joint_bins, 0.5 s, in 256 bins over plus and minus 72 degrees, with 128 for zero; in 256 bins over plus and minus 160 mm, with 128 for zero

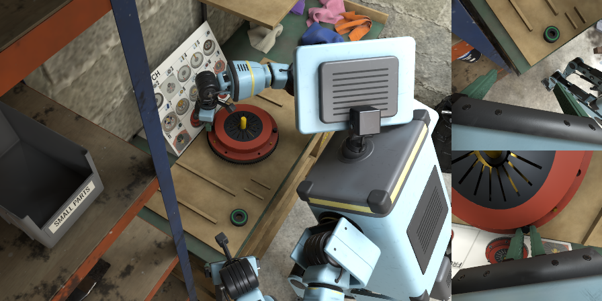R joints 133 -1 -97 47 -79 91 22, 642 -14 72, 0 0 -100, -42 91 0, 14. L joints 150 115 -79 138 119 -93 -15, 289 398 154, 33 -35 -88, -72 -70 0, 110. Torso joints 301. Base. Camera 89 724 1237, 31 -48 -82, -84 -55 0

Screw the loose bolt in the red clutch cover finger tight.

128 129 127 129 129 127 166 0 128 128 128 128 128 128 128 255 128 128 128 128
